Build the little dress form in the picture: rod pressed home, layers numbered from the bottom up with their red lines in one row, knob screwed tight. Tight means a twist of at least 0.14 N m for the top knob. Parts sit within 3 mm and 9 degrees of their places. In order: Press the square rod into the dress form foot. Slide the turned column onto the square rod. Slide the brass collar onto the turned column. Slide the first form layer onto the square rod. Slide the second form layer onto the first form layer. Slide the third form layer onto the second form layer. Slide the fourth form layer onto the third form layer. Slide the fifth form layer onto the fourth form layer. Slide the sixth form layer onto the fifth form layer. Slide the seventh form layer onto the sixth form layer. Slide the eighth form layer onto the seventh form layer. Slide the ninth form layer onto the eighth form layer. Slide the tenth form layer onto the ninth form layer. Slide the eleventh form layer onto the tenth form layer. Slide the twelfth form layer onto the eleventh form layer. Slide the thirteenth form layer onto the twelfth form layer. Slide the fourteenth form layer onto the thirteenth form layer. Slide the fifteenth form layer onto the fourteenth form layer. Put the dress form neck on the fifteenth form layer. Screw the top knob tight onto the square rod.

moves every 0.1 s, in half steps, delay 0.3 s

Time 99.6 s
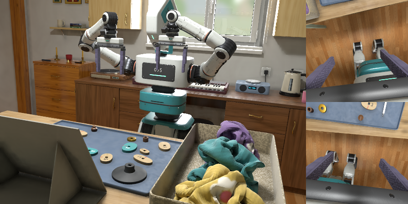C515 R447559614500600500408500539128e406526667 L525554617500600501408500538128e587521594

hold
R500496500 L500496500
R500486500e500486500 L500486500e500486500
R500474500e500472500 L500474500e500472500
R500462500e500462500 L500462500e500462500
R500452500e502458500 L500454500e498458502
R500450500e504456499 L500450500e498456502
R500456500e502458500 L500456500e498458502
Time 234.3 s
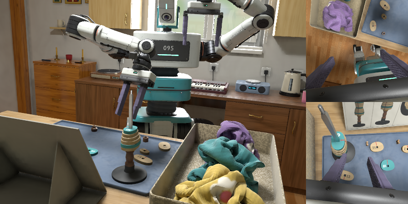C515 R476579496474589462418500557058e425503543 L552517560500600501400500492128e618484569

R449518516512532488500
R451520513512532488500
R452522511510532485500
R450522508508532485500e461514526
R450522508508532485500
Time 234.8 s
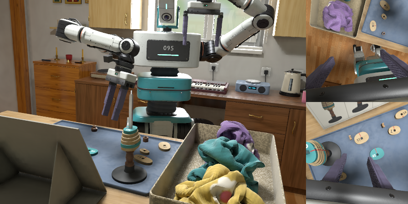C515 R461583502476595481439500579058e413507549 L552517560500600501400500492128e618484569

R452524507508532485500
R455526505506532485500
R455524501504532485500
R455524501504532485500
R455526501502532484500
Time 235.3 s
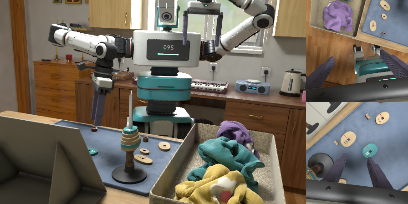C515 R448590504487599496466500594058e403512557 L552517560500600501400500492128e618484568

R455526501500530484500
R455528503501530482500
R455528503501530482500
R453526503499530484500
R453524503498530486500
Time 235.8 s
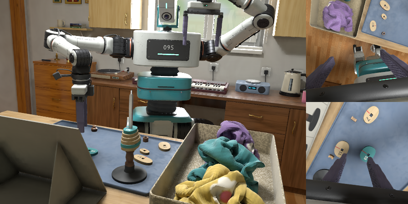C515 R436597505503600500496500600058e394518566 L552517560500600501400500492128e618484568

R453528505498530486500
R453530505496528485500
R448532506494528487500
R446532508494526487500
R444536509496522489500
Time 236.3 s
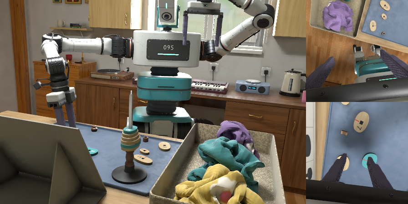C515 R423605506518598496524499597058e387523577 L552517560500600501400500492128e618484568

R444538511497518491500
R454540511497514493500
R467542507497508495500
R481540503498504498500
R492536501
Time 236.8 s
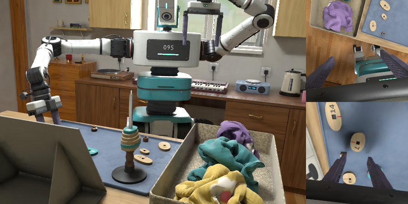C515 R408615508526596487545499590058e383527587 L552517560500600501400500492128e618484568

R498530502
R500520500
R500510500
R500502500
hold
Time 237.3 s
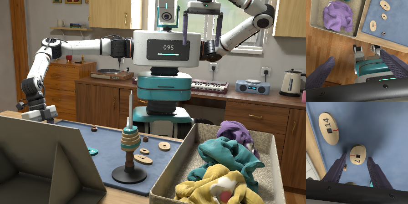C515 R405624509528595486547499588058e383529587 L552517560500600501400500492128e618484568

R500500500500500500477
hold
hold
hold
hold
hold
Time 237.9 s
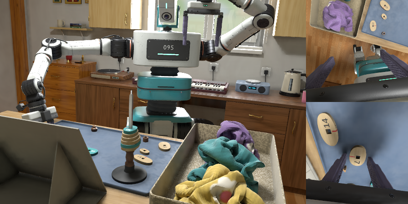C515 R405625509528595486547500588057e383529587 L552517560500600501400500492128e618484568

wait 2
R500492500
R500482500
R500468500
R500456498500502500500
R505440495500504500500
R511426492500508500500
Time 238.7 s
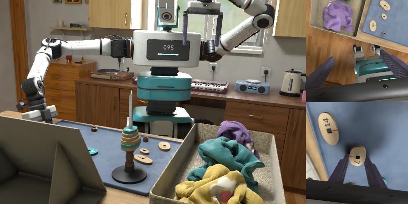C515 R405623509528595486547500588043e383529587 L552517560500600501400500492128e618484568

R525422486500518500500
R537424484502526500500
R550432479502532500500
R559436475500534500500
R561438473500536500500e505482479
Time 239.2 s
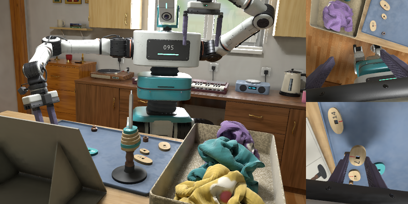C515 R407606507526595483554500584043e382527592 L552517560500600501400500492128e618484568

R561440473500538498500
R561440473500538498500
R559440473500536500500e516476460
R559438473500536500500
R559436473500536500500
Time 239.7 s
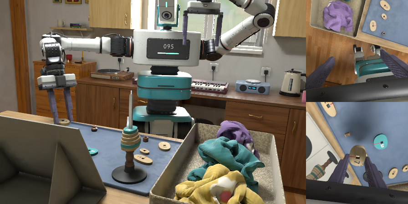C515 R423588501519595476578500562043e383523587 L552517560500600501400500492128e618483568

R559438475500538500500
R559440475500538500500e536458449
R559438475500536498500
R558436477500536500500
R559440475500536500500
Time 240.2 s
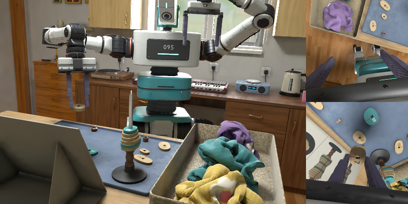C515 R439571493509595471595500531043e389515574 L552517560500600501400500492128e618484568

R559444473498536500500
R561446473498536500500
R565448472500534500500
R568456468500530500500
R570466466498526500500
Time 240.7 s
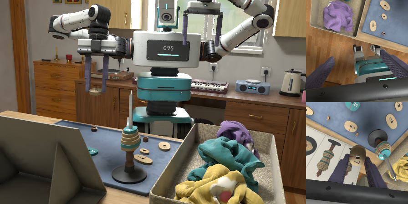C515 R455554486499595469600500497043e404503559 L552517560500600501400500492128e618484569

R570478466498522500500
R565492470498516500500
R555504474498510500500
R542512480498506500500
R524514490500504500500
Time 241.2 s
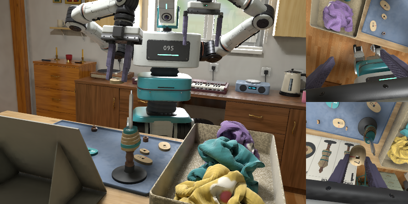C515 R474543478491595471595500469043e426494547 L552517560500600501400500492128e618484569

R511514496
R504510499
hold
hold
hold
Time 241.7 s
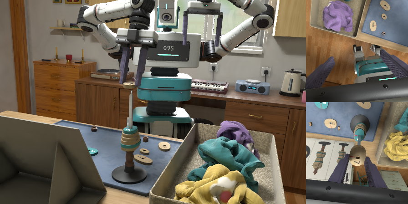C515 R484546473488595471593500463043e437495543 L552517560500600501400500492128e618484569

R500502500
R500506500
R500508500
R500508500
R498510500
R498510500e498496502
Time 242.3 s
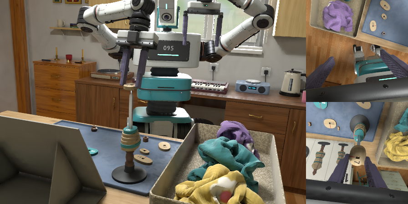C515 R484547473489595471593500464043e436495542 L552517560500600501400500492128e618484569

R500510500
R502508500
R500508500
R500508500
R500510500
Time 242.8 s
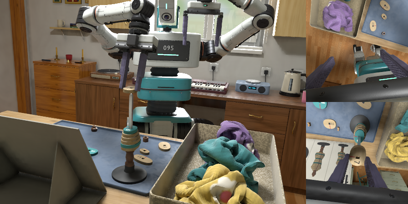C515 R484550473489595471593500464043e436495542 L552517560500600501400500492128e618484569

R500510500
R500510500
R500510500
R500508500
R500508500
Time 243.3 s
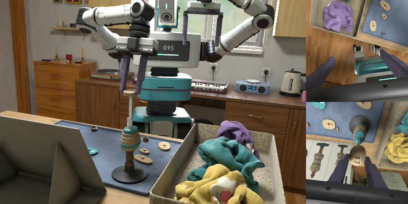C515 R484552473489595471593500464043e435496542 L552517560500600501400500492128e618484569

R500508500
hold
hold
hold
R498504500
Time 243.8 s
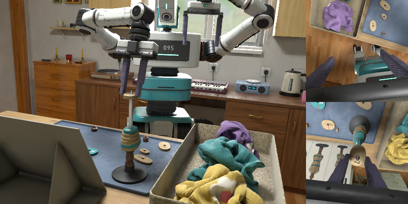C515 R484555473489595471593500464043e435497542 L552517560500600501400500492128e618484569

R498508500
R500516500
R500522500
R500530500
R500536500
R500544500
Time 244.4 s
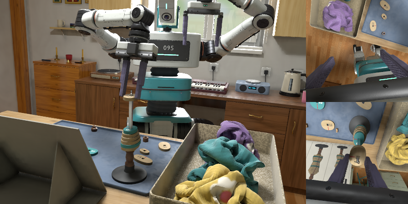C515 R484556473489595471593500464043e435498542 L552517560500600501400500492128e618484569

R500548500
R500550500
R498550502
R500544500
R500538500
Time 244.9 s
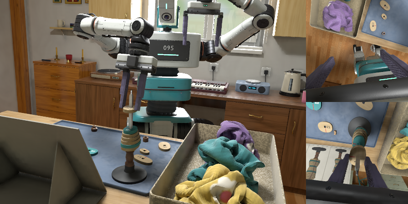C515 R484567473489595471593500464043e433503540 L552517560500600501400500492128e618484569

R500530500
R500524500
R500518500
R500512500
hold
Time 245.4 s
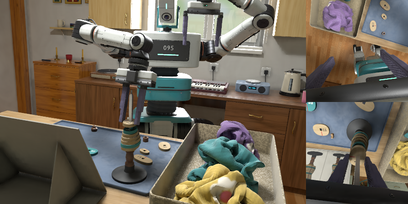C515 R484578473489595471593500464043e432508539 L552517560500600501400500492128e618484569

hold
hold
R500500500500500500518
hold
hold
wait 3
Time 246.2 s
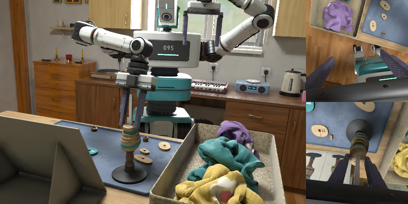C515 R484581473489595471593500464043e432509539 L552517560500600501400500492128e618484569

R500498502
R503498507
R508494515
R510492526
R513488536
R516486543
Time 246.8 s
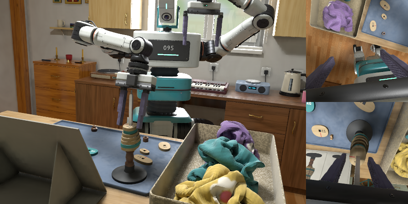C515 R484581474489595471593500464061e432509539 L552517560500600501400500492128e618484569

R516486543
R516488537
R514490528
R509494520
R504498511e502490502
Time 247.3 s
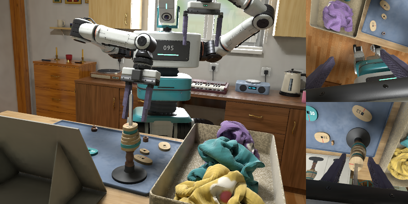C515 R488578484489595471593500464061e430506541 L552517560500600501400500492128e618484569

hold
hold
hold
R493500503
R485500508
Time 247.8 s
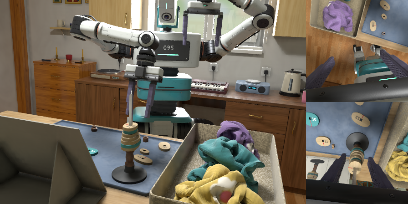C515 R490576488489595471593500464061e430504541 L552517560500600501400500492128e618484569

R471498516
R460496524500498500500
R447496528500496500500
R436498533500496500500
R421506536502494500500
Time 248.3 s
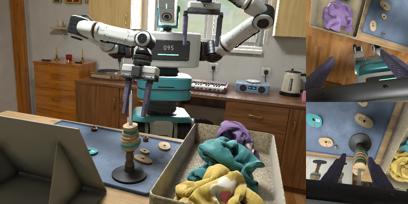C515 R485576491489595471593500464061e427504543 L552517560500600501400500492128e618484569

R411512537502494500500
R406520532500494500500
R407526526500494500500e429524566
R407532522502494502500
R406534518502494502500
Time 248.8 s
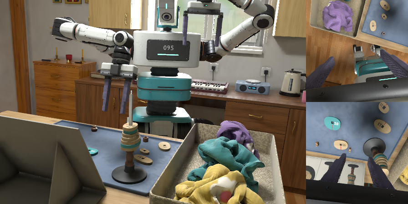C515 R465577500491595470595499469061e407506554 L552517560500600501400500492128e618484569

R406536518502494500500
R404536517500494500500
R404538515500494502500
R407538514500494500500
R407538514500494500500
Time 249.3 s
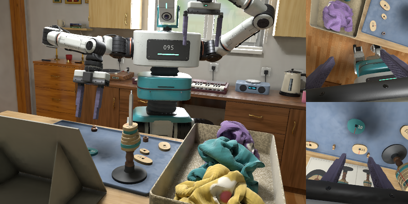C515 R439586505493595470597500475061e389515574 L552517560500600501400500492128e618484568

R407538514500494502500
R409536512500494502500
R411536512500494500500
R413534515500494500500
R413532515
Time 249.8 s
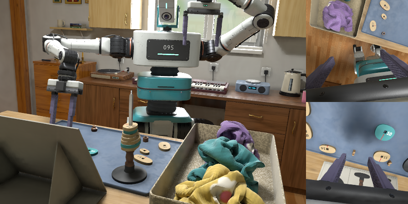C515 R413597509494595470598500481061e381525594 L552517560500600501400500492128e618484568

R415532515500496502500e498518536
R416532517500494500500
R420530518500496500500
R426530519500498502500
R432534520500498502500
